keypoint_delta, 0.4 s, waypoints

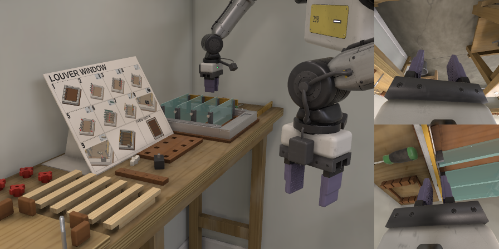R 95 335 1642, 0 100 0, -49 0 -87, 22. L 198 293 626, 0 100 -1, 66 -1 -75, 52. Base. Camera 453, 0 28 96, 100 0 0

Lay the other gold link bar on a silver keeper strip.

R535492512508501494491501507 L500500500 B500500500
